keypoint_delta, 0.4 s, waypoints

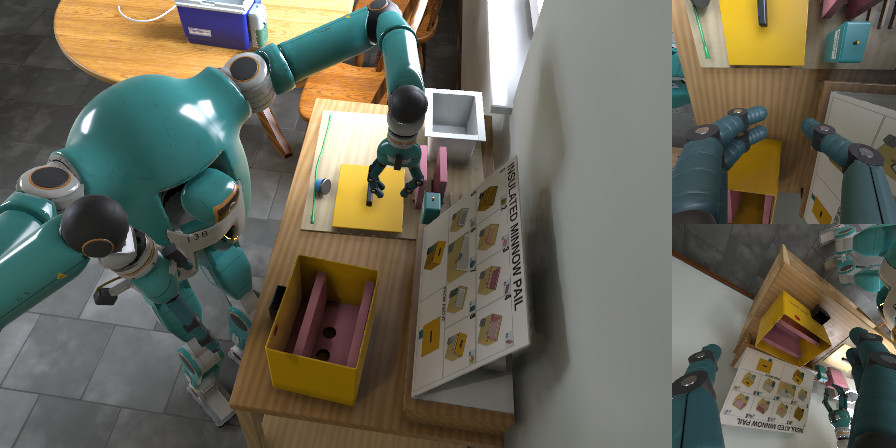R -209 719 441, 28 95 14, -46 0 89, 126, tips 0 -75 146, 12 74 147, -12 74 147. L 128 897 841, -4 100 0, 99 4 -15, 34, tips 0 26 146, 12 -25 147, -12 -25 147. Base. Camera 1942, 0 77 64, 100 0 0

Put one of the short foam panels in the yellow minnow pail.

R500500500500499500500499500 L590513633504499501513503498t500500500i500500500m500500500 B500500500
